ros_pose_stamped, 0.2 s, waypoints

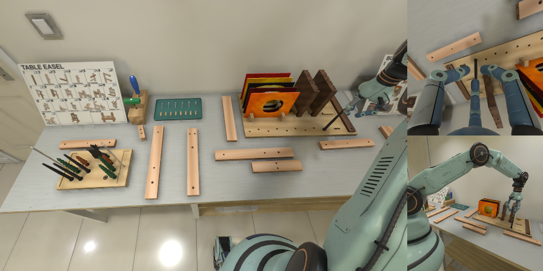R 527 -360 211, -1 0 -100, 71 71 -1, 24, tips 0 -20 147, 17 10 147, -17 10 146. Base. Camera 40 213 742, 54 3 -84, 5 -100 0
pose: {position: {x: 0.5266, y: -0.3596, z: 0.2105}, orientation: {x: -0.383, y: -0.924, z: 0.001, w: 0.005}}
gripper: {position: 0.0239}
thumb: {thumb_x: 0.0000, thumb_y: -0.0197, thumb_z: 0.1467}
index: {index_x: 0.0174, index_y: 0.0098, index_z: 0.1467}
middle: {middle_x: -0.0174, middle_y: 0.0102, middle_z: 0.1463}
base: {forward: 0.0000, left: 0.0000, turn_left: 0.000}

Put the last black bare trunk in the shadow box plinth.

pose: {position: {x: 0.5552, y: -0.3704, z: 0.2025}, orientation: {x: -0.384, y: -0.923, z: 0.003, w: 0.001}}
gripper: {position: 0.0236}
index: {index_x: 0.0174, index_y: 0.0096, index_z: 0.1467}
middle: {middle_x: -0.0172, middle_y: 0.0103, middle_z: 0.1464}
base: {forward: 0.0000, left: 0.0001, turn_left: 0.000}
